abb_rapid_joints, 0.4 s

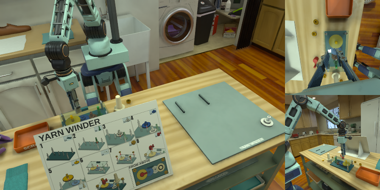R joints 22 29 -5 101 3 49 43, 476 -216 133, 1 -1 -100, -95 -32 -1, 28. Torso joints 379. Base. Camera 1272 -154 740, -75 25 -61, 36 93 -6
MoveAbsJ [21.5,29.0,-5.5,101.3,3.4,49.3,43.0], vmax, fine, tool0;
g_MoveTo 28.3;
Set_torso [379.4];
Set_base [0.0,0.0,0.0];

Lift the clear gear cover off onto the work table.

MoveAbsJ [18.1,24.5,-8.6,112.8,5.1,42.9,55.0], vmax, fine, tool0;
Set_base [-0.1,-0.1,0.0];
